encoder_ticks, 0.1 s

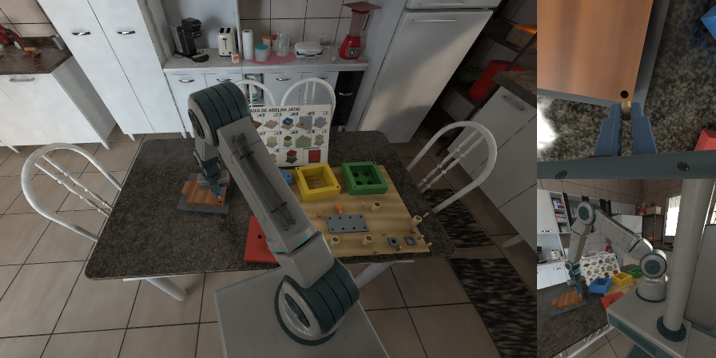R joints -18 49 -2 100 2 31 23, 560 152 99, -1 0 -100, -15 -99 1, 8. Torso joints 591. Base. Camera -4 126 838, 60 -21 -77, -33 -95 0
1839,2604,2027,3187,2076,2406,2314,8,591,0,0,2048

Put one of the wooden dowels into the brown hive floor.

1839,2608,2028,3186,2076,2401,2315,0,591,0,0,2048
